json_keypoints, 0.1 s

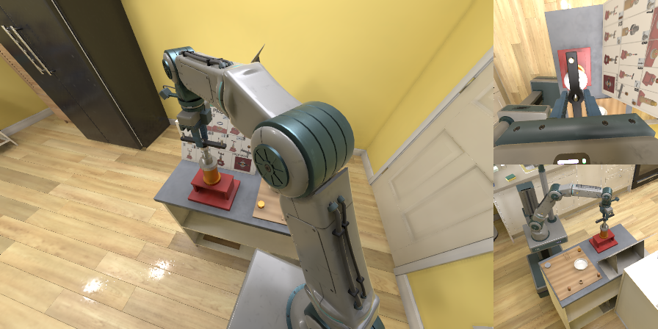R 335 490 1111, 0 0 -100, 99 12 0, 30. Camera -4 181 1465, 62 26 -74, 39 -92 0
{"arm": {"points": [335.1, 489.2, 1230.9, 310.4, 486.5, 1110.9, 360.3, 492.7, 1111.0]}}

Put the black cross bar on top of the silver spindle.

{"arm": {"points": [334.7, 489.3, 1225.8, 315.1, 487.2, 1105.7, 354.7, 492.1, 1105.8]}}
